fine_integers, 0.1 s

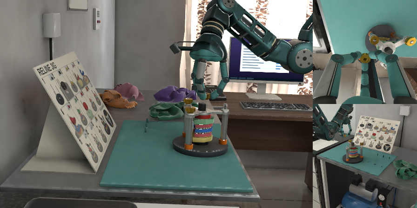R 522 95 193, 1 1 -100, -46 -89 -1, 21, tips 0 -18 152, 17 10 151, -16 9 152. Base. Camera 636 1129 400, 2 -97 -23, -100 -3 3
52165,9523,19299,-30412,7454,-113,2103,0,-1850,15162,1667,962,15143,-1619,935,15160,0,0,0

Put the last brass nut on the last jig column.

48641,5340,19891,-30526,7406,11,630,0,-569,14562,-2,-19,14170,170,-59,14159,-6,0,1
